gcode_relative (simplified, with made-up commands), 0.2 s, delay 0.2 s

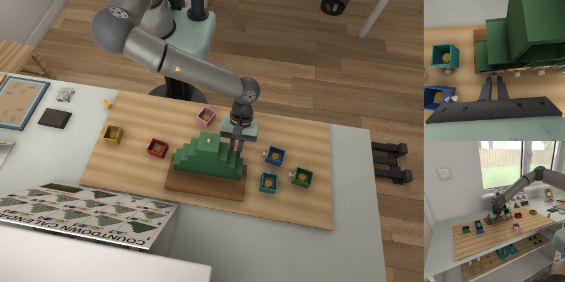R 497 389 45, 47 1 -88, 2 -100 0, 12. Base. Camera 855 366 819, -45 -7 -89, -18 98 2

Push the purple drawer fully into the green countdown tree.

G91 G1 X0.0 Y0.0 Z0.0 A0.0 B0.0 C0.0 S21.6
